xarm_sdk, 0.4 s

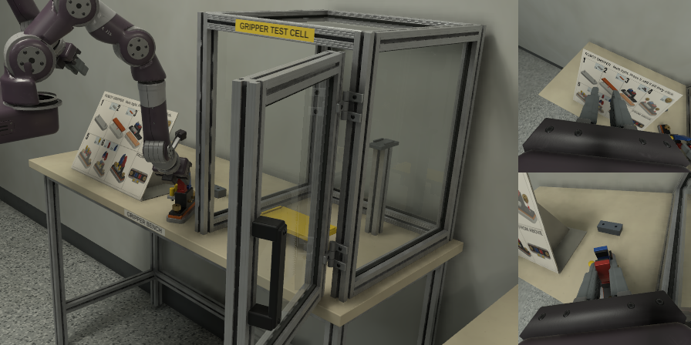R 485 -246 117, 72 34 -61, 43 -90 0, 21. L 443 173 384, 76 20 -62, 25 -97 0, 24. Base. Camera -696 -1475 711, 74 59 -32, 63 -77 4
right.set_servo_cartesian([484.9, -245.8, 116.5, 179.9, -52.5, 25.4])
right.set_gripper_position(190)
left.set_servo_cartesian([442.9, 173.4, 383.5, -179.7, -51.8, 14.2])
left.set_gripper_position(213)
base.move(0.0, 0.0, 0.0)

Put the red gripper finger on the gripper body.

right.set_servo_cartesian([484.9, -246.1, 121.3, 180.2, -51.9, 25.1])
right.set_gripper_position(1)
left.set_servo_cartesian([443.1, 172.6, 383.8, -179.8, -51.8, 14.3])
base.move(-0.2, 0.0, 0.0)
